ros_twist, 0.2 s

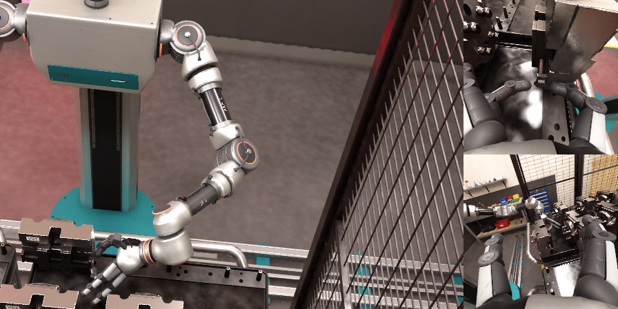R 643 -248 284, 13 99 -7, 98 -14 -15, 126, tips 0 -75 145, 23 74 147, 0 74 147, -23 74 147. L 670 88 64, -3 -87 -49, -100 1 5, 29, tips 0 24 129, 23 -102 129, 0 -22 131, -23 -103 129. Camera 1670 299 1549, -69 6 -72, -3 99 12

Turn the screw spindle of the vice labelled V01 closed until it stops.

right_twist: {linear: {x: 0.000, y: 0.000, z: 0.000}, angular: {x: 0.00, y: 0.00, z: 0.00}}
right_gripper: {position: 0.126}
right_thumb: {thumb_x: 0.000, thumb_y: 0.000, thumb_z: 0.000}
right_index: {index_x: 0.000, index_y: 0.000, index_z: 0.000}
right_middle: {middle_x: 0.000, middle_y: 0.000, middle_z: 0.000}
right_ring: {ring_x: 0.000, ring_y: 0.000, ring_z: 0.000}
left_twist: {linear: {x: 0.000, y: 0.000, z: 0.000}, angular: {x: 0.00, y: 0.00, z: 0.00}}
left_gripper: {position: 0.018}
left_thumb: {thumb_x: 0.000, thumb_y: -0.025, thumb_z: 0.000}
left_index: {index_x: 0.000, index_y: 0.000, index_z: 0.000}
left_middle: {middle_x: 0.000, middle_y: 0.030, middle_z: -0.005}
left_ring: {ring_x: 0.000, ring_y: 0.000, ring_z: 0.000}
